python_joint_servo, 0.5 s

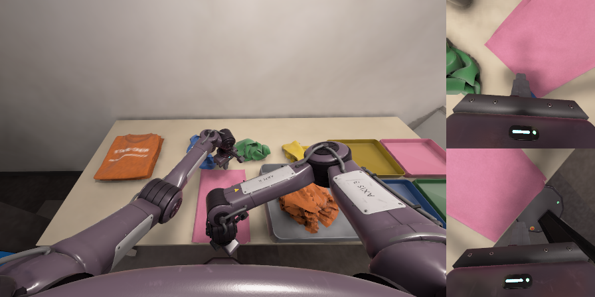R joints 69 9 -113 109 -72 -28 56, 245 -11 76, 0 0 -100, -72 -69 -1, 0. L joints 45 -11 -22 37 -46 -78 -67, 580 -23 76, 0 0 -100, -69 72 0, 0. Torso joints 851. Base. Head 0 50. Camera 132 -20 761, 64 1 -77, 0 -100 -1
right.servo_j([1.206, 0.156, -1.979, 1.904, -1.254, -0.495, 0.981])
right.gripper.move(0.000)
left.servo_j([0.779, -0.187, -0.390, 0.645, -0.805, -1.359, -1.174])
left.gripper.move(0.000)
torso.move(0.851)
base.move(0.000, 0.000, 0.000)
head.move(0.001, 0.874)

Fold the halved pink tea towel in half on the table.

right.servo_j([1.205, 0.148, -1.978, 1.899, -1.257, -0.494, 0.985])
left.servo_j([0.775, -0.183, -0.386, 0.652, -0.810, -1.361, -1.172])
base.move(0.000, 0.000, 0.001)
